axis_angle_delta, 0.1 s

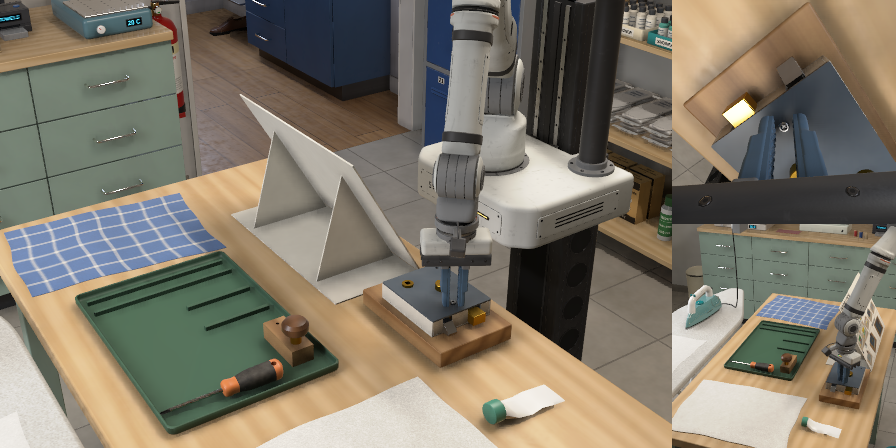R 383 296 80, 1 1 -100, 84 -54 0, 14. Base. Camera 1240 1314 933, -46 -75 -47, -84 54 -2

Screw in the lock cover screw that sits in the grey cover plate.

position: 0.0 0.0 0.2; rotation: 0.00 0.00 1.00 22.0
